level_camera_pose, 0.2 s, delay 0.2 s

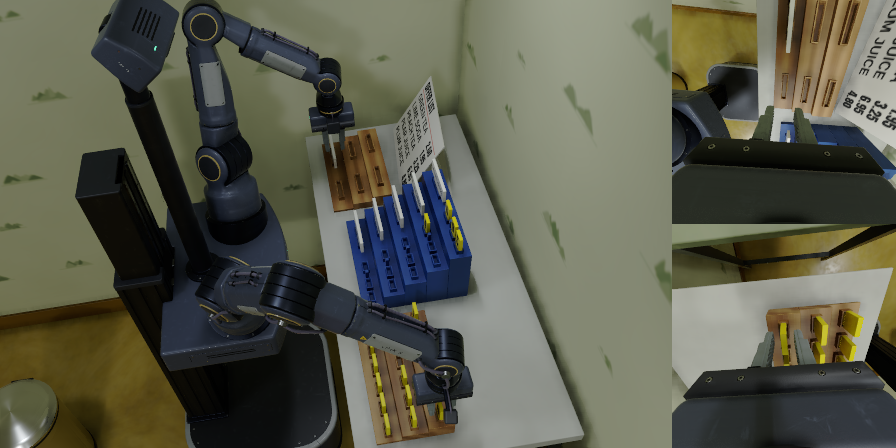R 111 1289 603, 0 100 0, -99 0 -14, 28. L -100 1186 1305, 0 100 0, 99 0 13, 28. Base. Camera 1370, -6 75 65, 100 8 0
R528822401500600500401500486028 L475797576500600500599500513028 B500500500

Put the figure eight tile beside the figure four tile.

R528822401500600500401500486000
